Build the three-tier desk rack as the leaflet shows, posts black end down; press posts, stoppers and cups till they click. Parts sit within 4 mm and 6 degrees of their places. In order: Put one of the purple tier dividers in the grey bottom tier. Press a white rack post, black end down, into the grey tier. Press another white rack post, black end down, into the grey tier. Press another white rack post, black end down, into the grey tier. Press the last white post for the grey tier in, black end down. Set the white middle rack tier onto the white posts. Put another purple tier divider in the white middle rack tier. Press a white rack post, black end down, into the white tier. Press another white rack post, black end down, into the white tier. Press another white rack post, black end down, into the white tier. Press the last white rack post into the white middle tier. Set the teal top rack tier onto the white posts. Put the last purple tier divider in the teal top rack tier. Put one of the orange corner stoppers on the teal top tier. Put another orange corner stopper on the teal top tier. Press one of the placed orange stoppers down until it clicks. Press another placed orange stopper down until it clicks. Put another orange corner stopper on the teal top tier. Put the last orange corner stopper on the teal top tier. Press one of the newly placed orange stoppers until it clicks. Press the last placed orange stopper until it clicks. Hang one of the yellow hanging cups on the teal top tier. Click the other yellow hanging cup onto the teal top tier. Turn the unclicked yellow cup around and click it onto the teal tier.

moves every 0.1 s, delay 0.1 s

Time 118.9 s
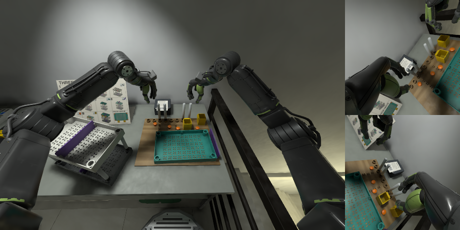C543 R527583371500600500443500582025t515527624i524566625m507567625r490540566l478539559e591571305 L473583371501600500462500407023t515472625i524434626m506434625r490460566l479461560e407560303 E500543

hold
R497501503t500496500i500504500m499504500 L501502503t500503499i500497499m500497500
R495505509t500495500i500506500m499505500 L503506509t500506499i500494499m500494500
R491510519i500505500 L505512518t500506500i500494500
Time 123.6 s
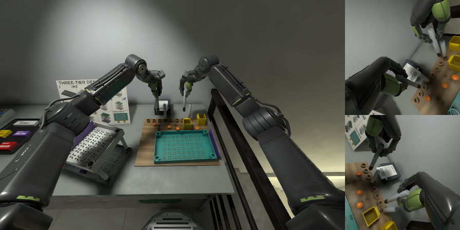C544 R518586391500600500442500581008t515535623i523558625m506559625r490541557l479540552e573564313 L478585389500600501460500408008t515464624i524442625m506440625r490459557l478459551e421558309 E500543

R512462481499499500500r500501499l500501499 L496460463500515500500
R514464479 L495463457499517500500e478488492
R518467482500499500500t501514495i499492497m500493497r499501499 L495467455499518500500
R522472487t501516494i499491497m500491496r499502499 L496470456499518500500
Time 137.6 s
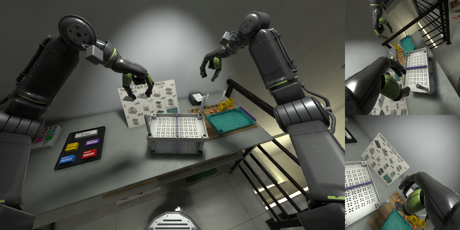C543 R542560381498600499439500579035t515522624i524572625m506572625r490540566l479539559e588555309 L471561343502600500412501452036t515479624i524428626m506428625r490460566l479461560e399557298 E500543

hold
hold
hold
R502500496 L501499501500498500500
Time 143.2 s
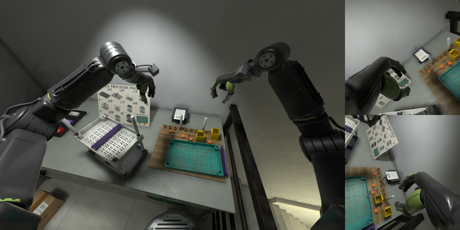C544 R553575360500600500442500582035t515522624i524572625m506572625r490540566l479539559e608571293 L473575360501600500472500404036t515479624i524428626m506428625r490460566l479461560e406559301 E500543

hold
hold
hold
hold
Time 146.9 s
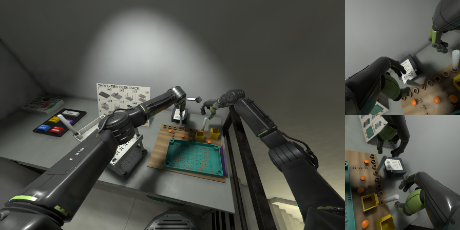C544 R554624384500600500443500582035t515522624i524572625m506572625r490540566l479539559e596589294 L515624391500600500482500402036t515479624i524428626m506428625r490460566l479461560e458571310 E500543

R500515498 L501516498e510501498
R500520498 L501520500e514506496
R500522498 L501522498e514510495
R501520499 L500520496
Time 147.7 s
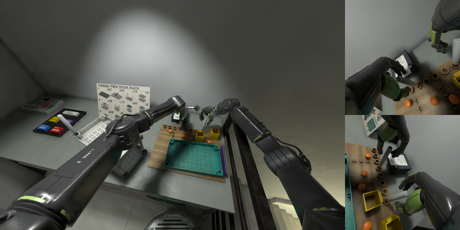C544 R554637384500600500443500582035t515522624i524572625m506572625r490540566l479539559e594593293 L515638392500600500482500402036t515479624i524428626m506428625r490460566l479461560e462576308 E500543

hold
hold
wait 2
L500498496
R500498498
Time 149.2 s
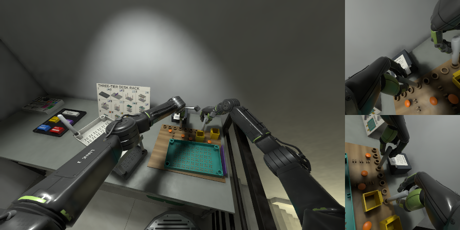C544 R554637384500600500443500582014t515533624i523562625m506561625r490540566l479539559e594593293 L515638391500600500482500402012t515468625i524441625m506440626r490460566l479461560e461576308 E500543

Rt501517494i499491497m500491497l501500497 Lt501484494i498508497m499507496r500500497l500500497
Rt501516494i499491497r500500497 Lt501483493i498509497m499509495l501500497
R501497499t501517493m499490496r500500497l501501498 L500496497t501489496i499506498m500506497r500500497
R501493499t501519493i498490497m499489496l500500498 L500492497t501489496m500506497r500500497l501499497
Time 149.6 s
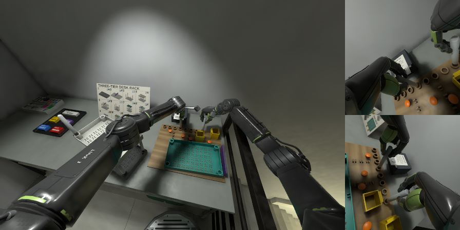C544 R554637384500600500443500582008t516537623i524560624m506560624r490540562l479539556e594593293 L515638391500600500482500402008t515465624i524443625m506441625r490460563l479461557e461576308 E500543

R501484499r500500497l500500498 L500484497t501488496
R501474498i498490497l500500498 L500473497t501487496m500507497r500500497l500500498
R500464498r500501497l500501498 L499463497500501500500r500499497l500500498
R499458497 L499456496l500500498
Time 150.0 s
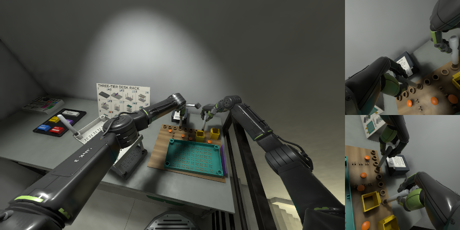C544 R554629384500600500443500582007t516537623i523559625m505559625r491540559l479540553e596590294 L515629391501600501482501402008t515466624i524444625m506441625r490460560l479461554e458571310 E500543

R496455494500498500500t501517493l500501498 L492455491500502500500r500499498l500499498e482478507
R493458490499495500500i499491497m501491496r499501499 L482457485500504500500m499507497r500499498e467481506
R489461487499493500500t501516494i499492497r499501499l500501499 L474464483499505500500
R485463483500491500500e500485507 L475473484499505500500t501485495i498507498m499508497r500499499l500499499
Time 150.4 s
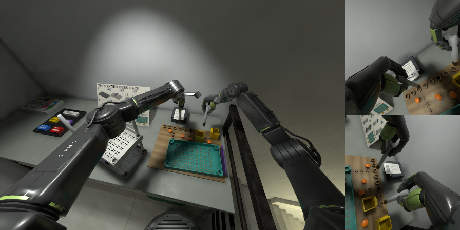C544 R551611381500600499439500579008t516537623i524559625m506559625r490541557l479541551e597583296 L510611387501600501478501403008t515465624i524444625m506441625r490459557l479460552e443563312 E500543

R483464481500490501500t500516494r500501499e499485507 L478479486499505500500t501483494i498508497m500509496r499499499
R483465481500490501500i498492497 L480482487499505500500t501482494l500499499
R481467480500490500500t500517493m499490495r500501499 L481483488500505500500t501483494r500499499
R480470479499490500500t500518493 L480483488500505501500t501486496i499506498m499508497
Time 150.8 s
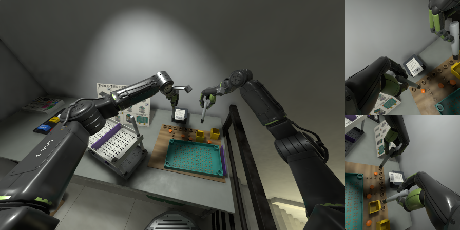C544 R544596374500600500428500569008t516536623i524559625m507559625r490542556l478541551e598578298 L500602382501600500471501404008t515465624i524444625m506441625r490458556l478459551e431561311 E500543

R480473478499490500500 L480482487499505500500t501490497i499504499m499506498
R480477478500489501500i498491497 L480482487499504500500
R480479479500489501500 L480483487500504500500t500491497
R481482479499489500500 L480484487500505500500t500492497m500505497
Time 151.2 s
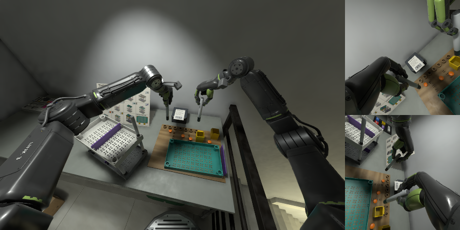C544 R535585364500600500418500557008t516536623i524559625m506559625r490543556l478541551e596575301 L491595377501600500464501407008t515465624i524443625m506441625r490457556l478458551e420559308 E500543

R484485482499491500500 L479486487499505500500i499504498
R489490487500494500500 L479486487499505500500m500505498
R495495493500497501500 L479487486500505501500t501491497e479495490
R499498497 L478488485500505501500t501488496i499505498m500506497e479496489
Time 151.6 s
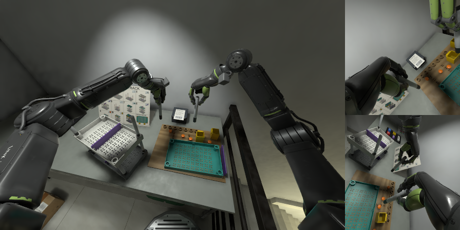C544 R528579358500600499412500547008t516536623i524559625m506559625r490543556l478541551e594573303 L482589372501600500457500410008t515466624i524444625m506441625r490457556l478458551e410557303 E500543

R501499498 L477489485500505500500t501487496i499506498m500507497e479499488
R501499498500500500500 L477490486499506500500e478499486
L472490483499507500500t501485496i498507498m500508497
R502499499 L464486478500508500500
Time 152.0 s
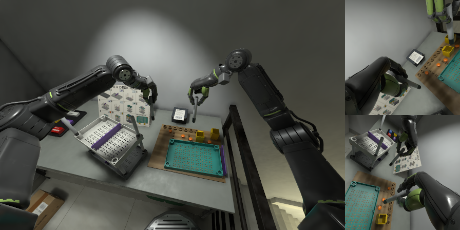C544 R528579358500600499412500547007t516536623i524559625m506559625r490543556l478541551e594573303 L471584366501600500450500414008t515465624i524444625m506441625r490457556l478458551e400556297 E500543

L465487477500508500500t501487496i498506498
L474490482499506500500
L486494490
L496497496t500490497i499505498m500506497
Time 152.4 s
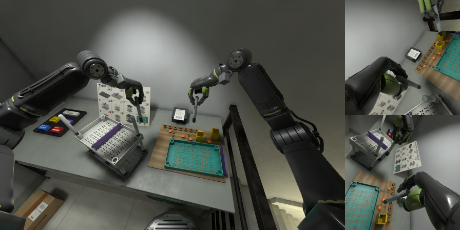C544 R528579358500600499412500547007t516536623i524559625m506559625r490543556l478541551e594573303 L458580358501600500441500419008t515465624i523443625m506441625r490457556l478458551e391556289 E500543

Lt500493498i500504499m500505498
hold
Lt500493498i499503499
Lt500494498
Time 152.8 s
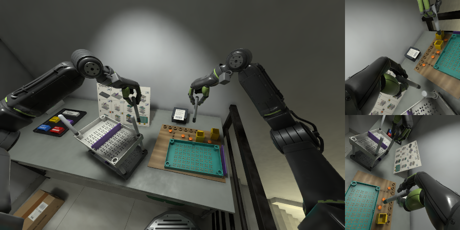C544 R528580358499600499412500547007t516536623i524559625m506559625r490543556l478541551e594573303 L457580357501600499441500419008t515466624i524444625m506441625r490457556l478458551e391556288 E500543

Lm500504498
L502499499t500494498
L502499500t500493498i500503499
Lt500492498m500505498
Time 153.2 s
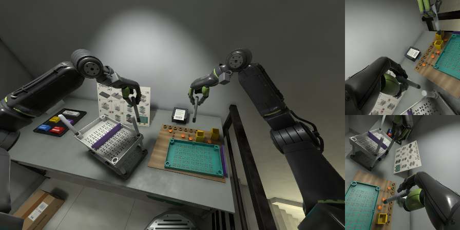C544 R528579358500600499412500547007t516536623i524559625m506559625r490543556l478541551e594573303 L457580357501600499441500419009t515466624i523444625m506441625r490457556l478458551e391556289 E500543

Lt500491497i499504499
hold
hold
B499503498
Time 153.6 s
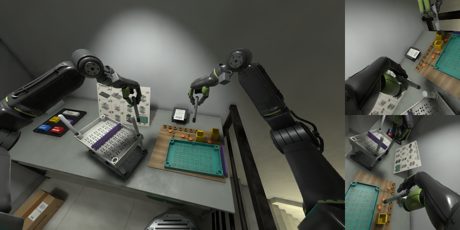C544 R528579358500600499412500547007t516536623i524559625m506559625r490543556l478541551e594573303 L457580358501600499441500419008t515466624i523444625m506441625r490457556l478458551e391556289 E500543

B498509495
B496516492
B494522489
B493528486
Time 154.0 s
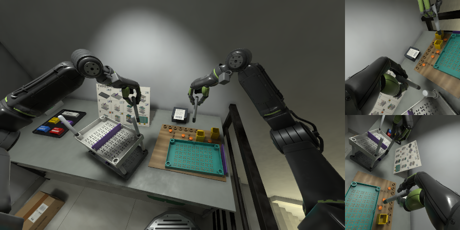C544 R528580358499600499412500547007t516536623i524559625m506559625r490543556l478541551e592573301 L457580357501600499441500419008t515466624i523444625m506441625r490457556l478458551e388556288 E500543

B492534483
L500500500500501500500 B490540479
B489544476
B488549474
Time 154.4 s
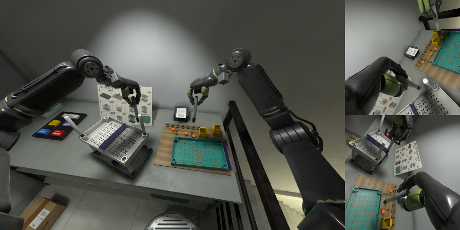C543 R528579359499600499412500547007t516536623i524559625m506559625r490543556l478541551e590573303 L456579358500600499441500420008t515466624i523444625m506441625r490457556l478458551e387556290 E500543

B488553473
B487557471
B486559469
B485561468
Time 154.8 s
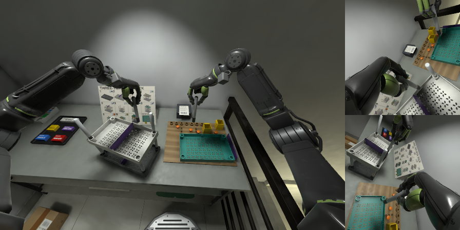C543 R528580359499600499412500547007t516536623i524559625m506559625r490543556l478541551e590573302 L457580358500600499441500420008t515466624i523444625m506441625r490457556l478458551e387556290 E500543

Rt500517494m500489495 B485563467
B485565467
B485565466
B485564467
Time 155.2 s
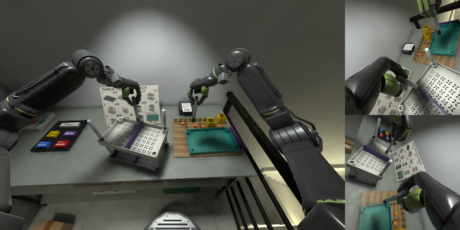C543 R528579359499600499412500547008t516536624i524559625m507559625r490543556l478541551e590573302 L457580358500600499441500420008t515466624i523444625m506441625r490457556l478458551e387556290 E500543

B485563467
B485561468
Rt500516494i498493497m499490495 B486559469
B486556471
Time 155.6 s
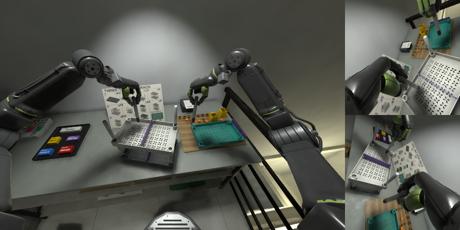C543 R528579359500600499412500547008t516536624i524558625m507559625r490543556l478541551e591573302 L457580359501600499441500420008t515466624i523444625m506441625r490457556l478458551e388556290 E500543

B487553472
Rt500517494 Lt501492498 B488548475
Rt500518493i498492497m500489494 B490544477
Rt500519493i498491497 B491539480
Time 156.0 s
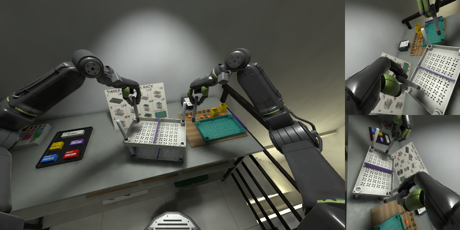C543 R528579359500600499412500547008t516536624i523559625m506559625r490543556l478541551e592573303 L457580359501600499441500420009t515466624i523444625m506441625r490457556l478458551e389556290 E500543

B492533482
B493527486
B494521489
B496515492
